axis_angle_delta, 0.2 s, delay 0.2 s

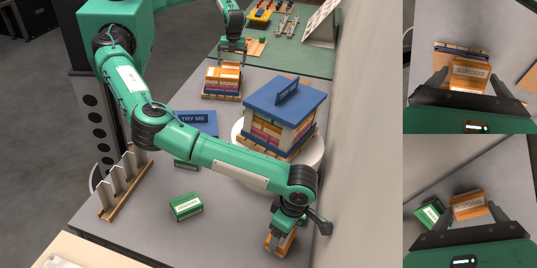R 616 -720 49, -1 1 -100, -62 -79 0, 87. L 502 122 110, 0 1 -100, 99 -11 0, 103. Base. Camera 415 -1155 778, -3 75 -66, 100 4 0

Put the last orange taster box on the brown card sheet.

right position: -1.0 0.8 8.4; rotation: -0.28 -0.07 0.96 1.7; gripper: 7.8
left position: 2.8 2.2 4.5
base: 0.0 0.0 0.0
